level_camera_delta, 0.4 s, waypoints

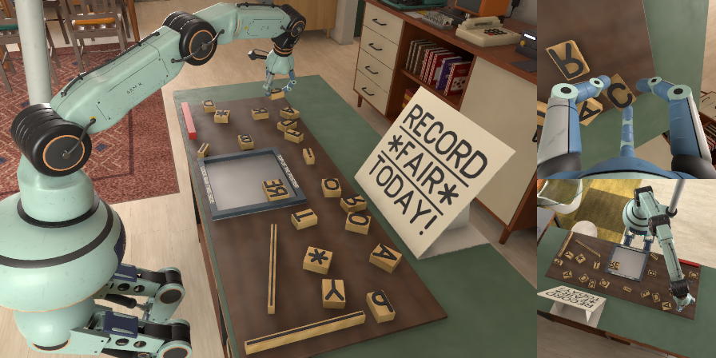R 21 555 1262, -16 94 30, 54 -17 83, 47, tips 0 -34 146, 22 12 144, -30 19 146. Base. Camera 1435, 0 60 80, 100 0 0

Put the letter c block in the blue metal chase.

R495490391500506500486t500507498i500500500m506492498 B500500500
